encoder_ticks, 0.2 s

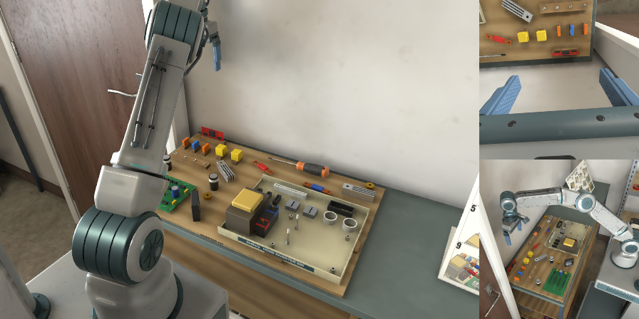R joints -15 45 30 49 -21 89 32, 632 290 324, 3 0 -100, -8 100 0, 104. Torso joints 555. Base. Camera -158 -390 702, 67 47 -57, 56 -83 -2
1880,2556,2384,2608,1804,3057,2411,104,555,0,0,2048

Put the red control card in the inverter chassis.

1872,2613,2369,2596,1798,3012,2411,104,555,0,0,2048
